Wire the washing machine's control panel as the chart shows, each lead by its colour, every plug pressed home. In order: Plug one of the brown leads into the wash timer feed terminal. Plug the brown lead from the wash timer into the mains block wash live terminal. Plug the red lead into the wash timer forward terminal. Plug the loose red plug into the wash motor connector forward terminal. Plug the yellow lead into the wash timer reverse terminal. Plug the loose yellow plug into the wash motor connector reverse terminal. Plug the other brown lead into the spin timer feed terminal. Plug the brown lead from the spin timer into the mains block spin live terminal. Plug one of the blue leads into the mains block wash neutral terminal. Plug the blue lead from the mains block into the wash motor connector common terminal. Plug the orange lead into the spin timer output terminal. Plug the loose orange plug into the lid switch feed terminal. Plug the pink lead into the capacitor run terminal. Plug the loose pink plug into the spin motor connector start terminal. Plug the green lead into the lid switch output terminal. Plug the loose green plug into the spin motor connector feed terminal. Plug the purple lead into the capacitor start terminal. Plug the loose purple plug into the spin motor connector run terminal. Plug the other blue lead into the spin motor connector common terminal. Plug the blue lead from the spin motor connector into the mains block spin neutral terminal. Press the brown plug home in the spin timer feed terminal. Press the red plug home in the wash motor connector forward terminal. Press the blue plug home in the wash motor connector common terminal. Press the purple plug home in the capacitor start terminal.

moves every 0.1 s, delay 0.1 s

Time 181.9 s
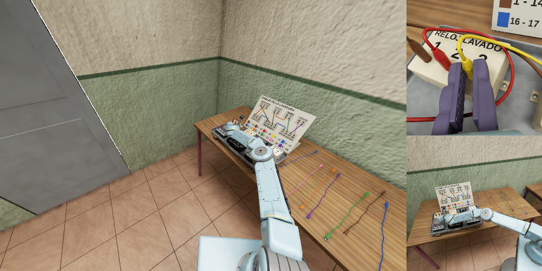C540 R575665477542532585590500456009e574628357

hold
hold
hold
hold
hold
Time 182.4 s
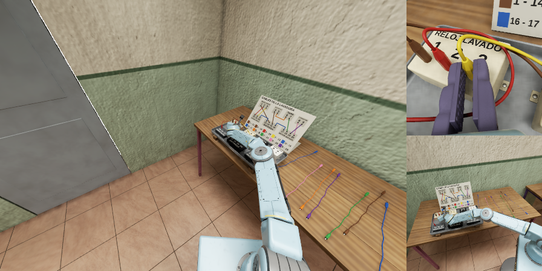C540 R575665477542532585590500456009e574628357

R500507500
R500505500
R500502500
R500500500
R500497499
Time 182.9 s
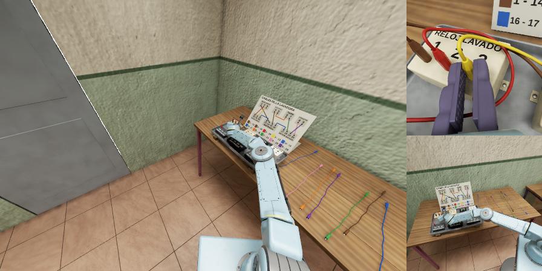C541 R575665476542533585590500456009e574627357

R500495499
hold
hold
R500496499501500500514
R500497499501500500507
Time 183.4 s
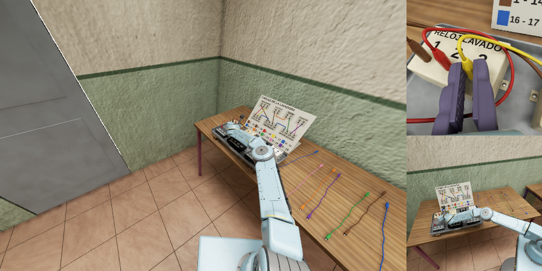C541 R575665476542534584590500456009e574627356

R500499499
R501501499
R500500496
R497497493
R495494489
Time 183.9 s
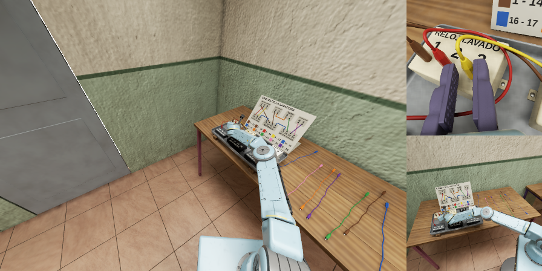C541 R575664475541533585590500456016e576626356

R493489485
R492484482e519484494
R492481482e518483493
R495488488e510489496
R498496496
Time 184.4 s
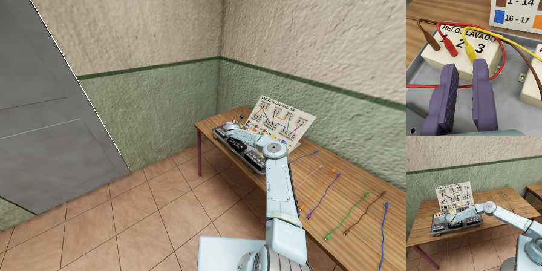C541 R572658467541533585590500456016e585618353

hold
R500499500
R500499499499500500504
R500494498497498501500
R499487495494495502500
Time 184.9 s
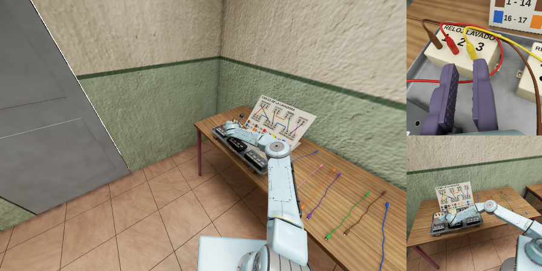C541 R571656466542534585590500456017e586616353

R499478491491492504500
R500474489488490505500
R502476487487490504500
R503482485486490504500
R507491483485490503500e518483487
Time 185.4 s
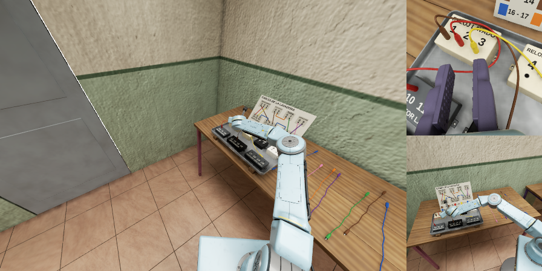C541 R571645461527550582595499470020e593603347

R511498481485490502500e518490488
R512502480484490501500e517493489
R512502479484491501500e515496490
R513501479484491501500
R513502479484491502500
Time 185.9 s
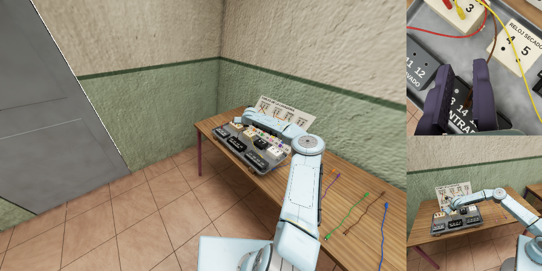C541 R576644450511573568599496488020e602597341

R512501479485491502500
R512501479484490501500
R512501479484490501500
R513503479484491501500
R514506479484491500500
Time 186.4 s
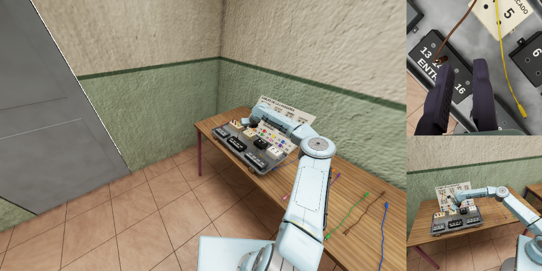C541 R583644439499589546600498508020e607597338

R515510480484491498500
R516515480484492496500
R518517480484492495500
R519518480484492495500
R520518480484492495500
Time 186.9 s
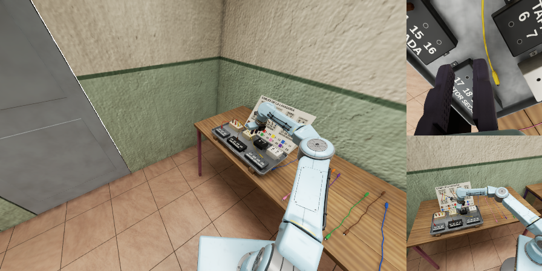C541 R591649428497598518597498525020e607599338

R520519480484492495500e495513507
R519518481484492495500e495514507
R519518480484492495500e495512507
R518516481485493495500e495510505
R512519486490495496500
